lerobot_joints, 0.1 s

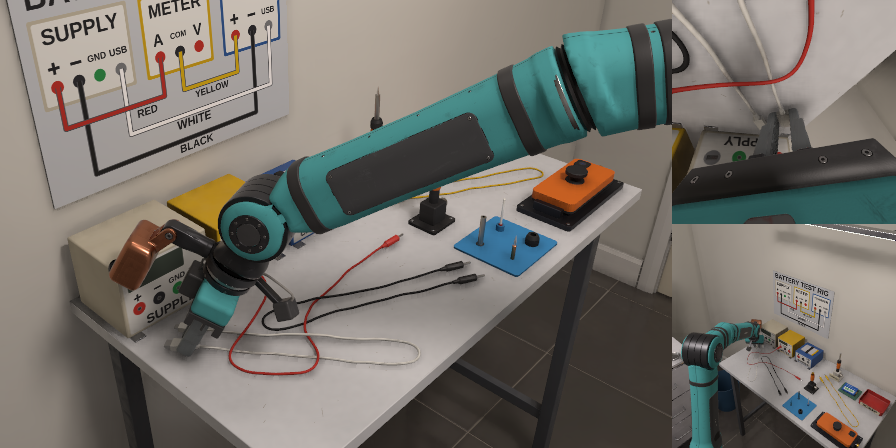R joints -14 12 109 6 31 -10, 804 190 15, 45 16 -88, -34 94 0, 16. Camera 320 771 658, 36 -77 -53, -90 -43 1
{"j1.pos": -13.5, "j2.pos": 11.5, "j3.pos": 108.9, "j4.pos": 5.6, "j5.pos": 31.4, "j6.pos": -10.3, "grip.pos": 15}

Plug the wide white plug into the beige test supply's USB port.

{"j1.pos": -13.5, "j2.pos": 11.2, "j3.pos": 108.6, "j4.pos": 5.6, "j5.pos": 32.1, "j6.pos": -10.3, "grip.pos": 0}
